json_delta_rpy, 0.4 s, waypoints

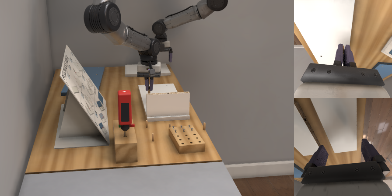R 246 -276 850, 0 0 -100, -69 -73 0, 94. L -20 132 870, 0 0 -100, 81 59 0, 6. Base. Camera -1131 1452 1477, 61 -71 -36, -76 -65 -1

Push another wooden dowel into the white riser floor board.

{"right": {"position": {"x": 0.1, "y": -0.1, "z": 0.1}, "rotation": {"roll": 0.0, "pitch": 0.0, "yaw": -0.3}}, "left": {"position": {"x": 3.2, "y": -112.1, "z": -12.4}, "rotation": {"roll": 0.0, "pitch": 0.1, "yaw": -0.2}, "grip": 0.00}, "base": {"forward": 0.2, "left": 0.6, "turn_left": 0.0}}
